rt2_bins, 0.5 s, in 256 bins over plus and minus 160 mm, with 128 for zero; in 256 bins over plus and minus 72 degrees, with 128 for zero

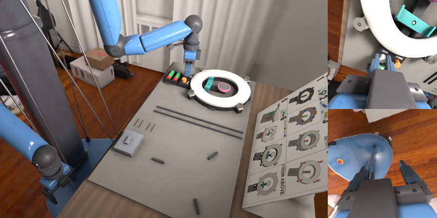R 136 -214 553, 0 0 -100, 0 -100 0, 94. L 362 419 811, 0 0 -100, 34 -94 0, 20. Base. Camera 658 -408 1393, -32 65 -69, 88 47 3

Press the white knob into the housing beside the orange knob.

0 128 128 128 128 128 128 0 128 128 119 128 128 128 255 128 128 128
